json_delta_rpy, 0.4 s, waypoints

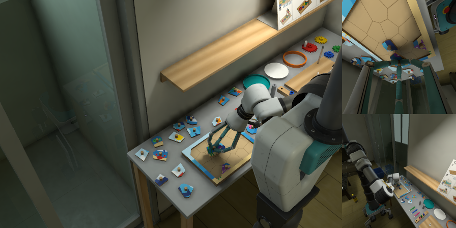R 409 -175 71, 28 36 -89, -45 87 21, 9, tips 0 -9 199, 9 5 199, -10 6 199. Base. Camera -224 515 1262, 54 -41 -73, -64 -77 -4

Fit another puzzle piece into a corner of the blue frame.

{"arm": {"position": {"x": -61.6, "y": 44.6, "z": -12.7}, "rotation": {"roll": 0.7, "pitch": 1.1, "yaw": 28.6}, "grip": 0.00, "thumb": {"thumb_x": 0.0, "thumb_y": 4.5, "thumb_z": -1.2}, "index": {"index_x": -5.0, "index_y": -3.5, "index_z": -2.0}, "middle": {"middle_x": 6.1, "middle_y": -4.0, "middle_z": -2.3}}, "base": {"forward": 0.0, "left": 0.4, "turn_left": 0.0}}
